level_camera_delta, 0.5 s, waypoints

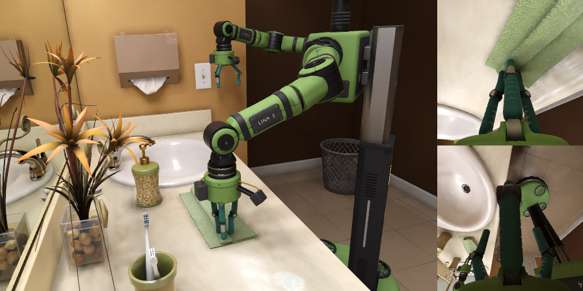R 20 218 1452, 0 100 0, 49 0 87, 102. L -4 444 695, 0 100 1, 14 -1 99, 20. Camera 1272, -1 32 95, 100 4 0

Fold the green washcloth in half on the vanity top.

R500500500 L502456515499489500527
